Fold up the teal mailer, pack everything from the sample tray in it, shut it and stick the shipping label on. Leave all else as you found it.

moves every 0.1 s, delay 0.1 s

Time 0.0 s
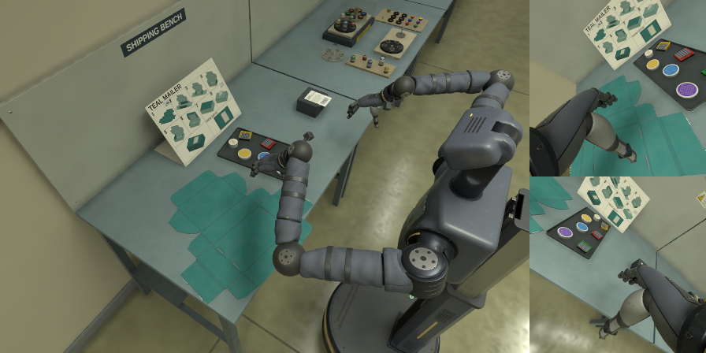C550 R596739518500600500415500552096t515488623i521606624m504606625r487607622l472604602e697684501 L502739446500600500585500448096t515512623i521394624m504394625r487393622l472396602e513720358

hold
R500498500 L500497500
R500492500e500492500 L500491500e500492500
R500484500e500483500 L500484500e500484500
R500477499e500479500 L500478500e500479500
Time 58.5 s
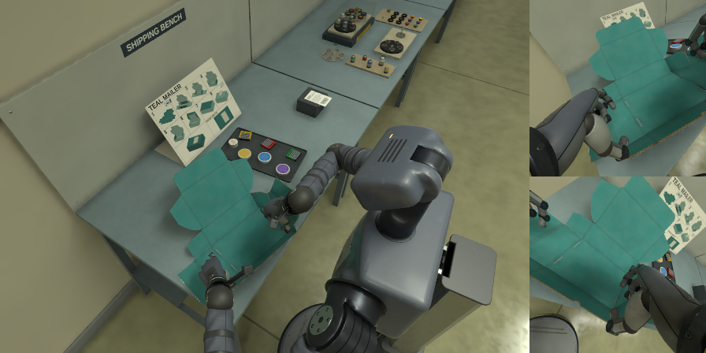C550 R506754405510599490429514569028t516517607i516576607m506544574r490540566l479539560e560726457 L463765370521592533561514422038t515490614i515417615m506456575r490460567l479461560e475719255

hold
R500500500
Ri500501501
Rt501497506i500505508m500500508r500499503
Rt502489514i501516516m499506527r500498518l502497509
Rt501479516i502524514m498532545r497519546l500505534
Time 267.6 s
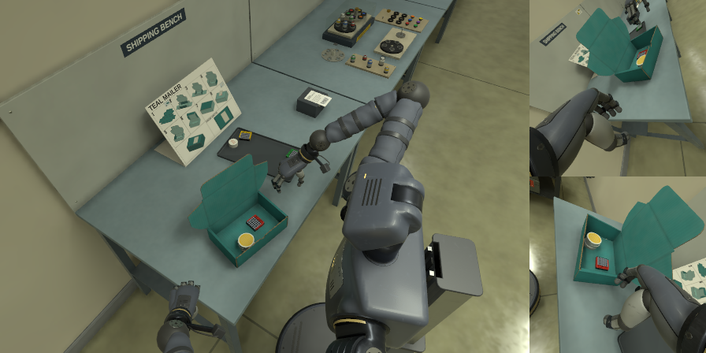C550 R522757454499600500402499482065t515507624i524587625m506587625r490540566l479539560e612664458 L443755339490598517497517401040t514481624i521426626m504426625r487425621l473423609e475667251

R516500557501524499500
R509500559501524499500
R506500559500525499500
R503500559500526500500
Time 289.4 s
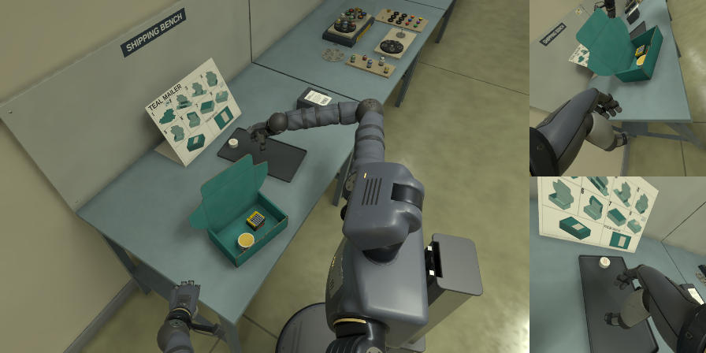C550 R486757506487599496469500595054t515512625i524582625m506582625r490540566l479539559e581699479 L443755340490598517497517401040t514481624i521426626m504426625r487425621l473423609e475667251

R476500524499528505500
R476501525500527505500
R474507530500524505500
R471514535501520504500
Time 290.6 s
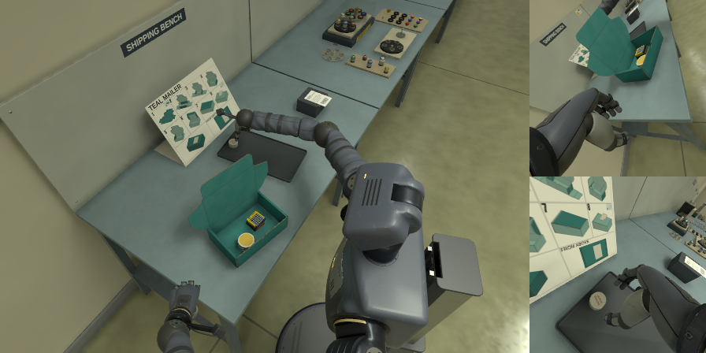C550 R467767531475597505519500598055t515512625i524582625m506582625r490540566l479539559e551718476 L443755340490598517497517401040t514481624i521426626m504426625r487425621l473423609e475667251

R486517503500503500500
R484525504500503500500
R487530503500503500500
R493528502
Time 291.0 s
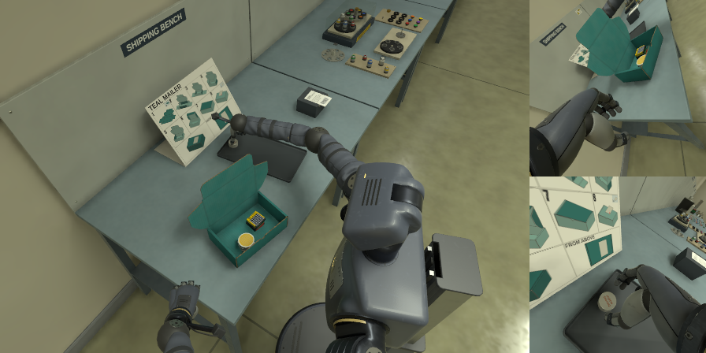C550 R461777532475597506523500597055t515512625i524582625m506582625r490540566l479539559e541723472 L443755340490598517497517401040t514481624i521426626m504426625r487425621l473423609e475667251

R498521501
R501511500
hold
R500500499
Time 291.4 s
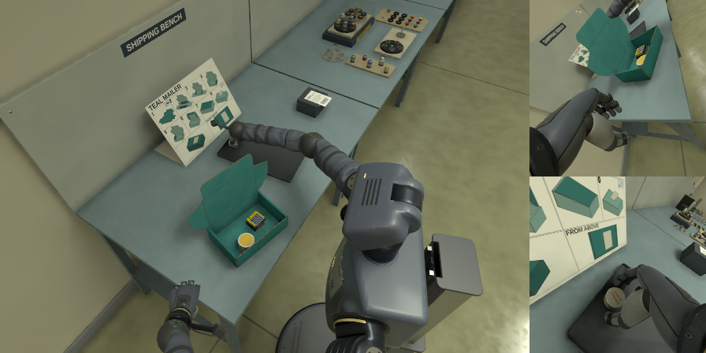C550 R461783533475597506524500597054t515512625i524582625m506582625r490540566l479539559e539725470 L443755340490598517497517401040t514481624i521426626m504426625r487425621l473423609e475667251

Rt500503500i500497500m500497500
Rt500510500i500489500m500489500
Rt500509499i500496500m500496499
Rt501523495i499490498m500490497r500500498l500501498
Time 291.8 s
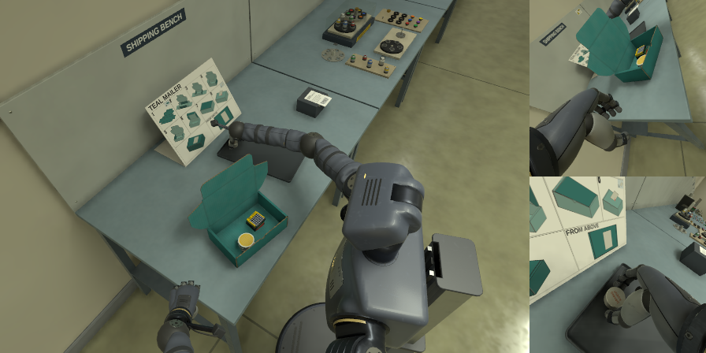C550 R461783532475597506524500597040t515520624i524575625m506575625r490540566l479539559e539726470 L443755340490598517497517401040t514481624i521426626m504426625r487425621l473423609e475667251

Rt503535488i498483496m499484495r500500497l501500497
R500500500t504536486i498479495m499481494l501500497
R500499500i498479495m500481494r500500497l501501498
R500490500r500500497l500500498
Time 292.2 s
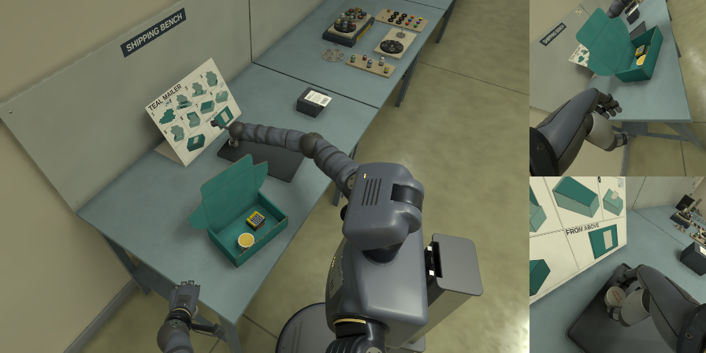C550 R461783532475597506524500597033t516525624i523573625m506573624r491540562l479539556e539726470 L443755340490598517497517401040t514481624i521426626m504426625r487425621l473423609e475667251

R500479500t503530489i498483496m500484495l500500498
R501468500t502525492i499486497m500487497r500500497l500500498
R501462500t501520495i499489498m500490498l500501498
R500474500t501515496i499491498m500492498r499501497l500501498
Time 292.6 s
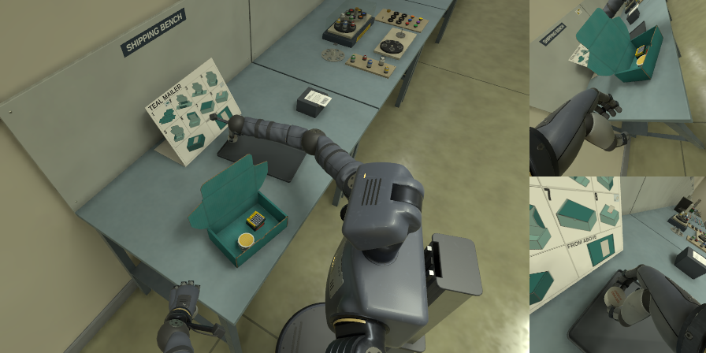C550 R461770532475597506524500597034t515524624i524573625m506573625r491540559l479540553e541721472 L443755340490598517497517401040t514481624i521426626m504426625r487425621l473423609e475667251

R500490500t500511498i499493499m500494498l500501498
Rt500508498i499495499
Rt501510498i499494499r500501499l500501499
R501499500t501515497i499493499m500493499r500502499
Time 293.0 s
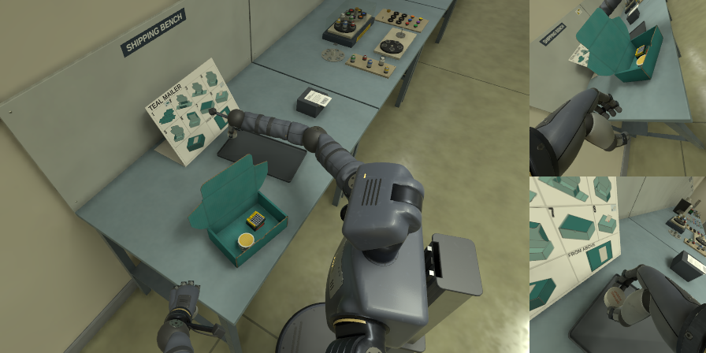C550 R461768533475597506524500597035t515522624i524573625m506573625r490541557l478541551e541721473 L443755340490598517497516401040t514481624i521426626m504426625r487425621l473423609e475667251

R508491495t502520495i499491498m500491498
R516481490500500499500t502521494i499490498e521489510
R524477486500497498500t501519495
R529479483501492497500t501518495i498491498
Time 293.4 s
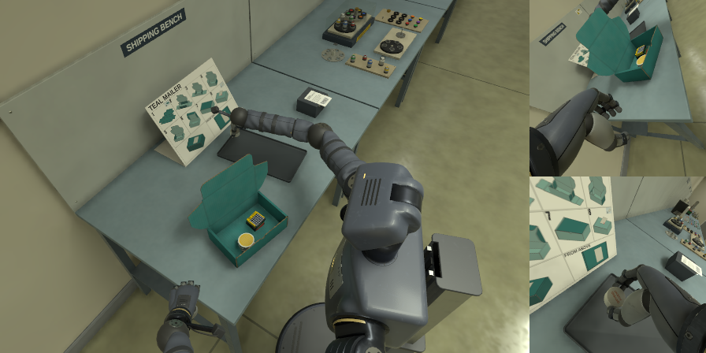C550 R467761529477597506522499597034t515524624i524573625m506573625r490542556l478542551e550717476 L443755340490598517497517401040t514481624i521426626m504426625r487425621l473423609e475667251

R529486483502486496500t501517496
R525493485502483495500t501516496m500492497
R523497485502481495500i499492498
R523499484502481496500i499492499
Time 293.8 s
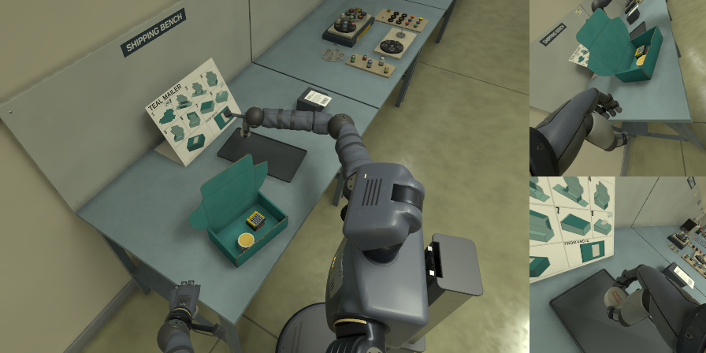C550 R478757521482598505498494600035t515523624i524573625m506573625r490542556l478542551e568709479 L443755340490598517497517401040t514481624i521426626m504426625r487425621l473423609e475667251

R523499483502481496500t502518496i499491499m500491498
R523499482501481496500t502519495i499490498
R522500481501481496500
R520500480501481496500t501517496i499491498
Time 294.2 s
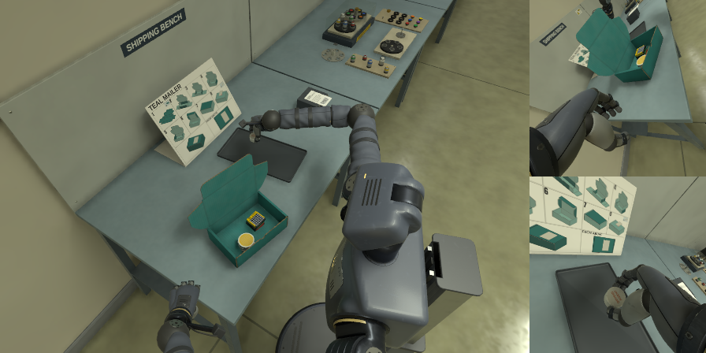C550 R488757513486599504469492595034t515523624i524573625m506573625r490542556l478542551e582698479 L443755340490598517497517401040t514481624i521426626m504426625r487425621l473423609e475667251

R519500479501481496500t501516496i499492498m500492497
R519500478501482496500m500492498
R518499477501482497500t501515497
R518499476500481497500t501516496
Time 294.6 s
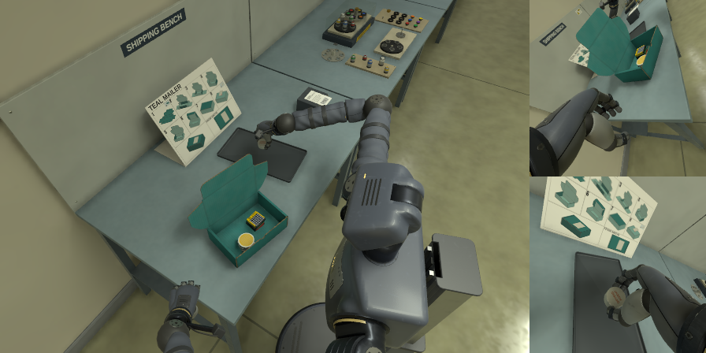C550 R496757503491600503444493582035t515523624i524573625m506573625r490542556l478542551e592687475 L443755340490598517497517401040t514481624i521426626m504426625r487425621l473423609e475667251

R518500475500481496500
R517500475500481497500
R516500474500481497500
R516499474500481497500e512484490
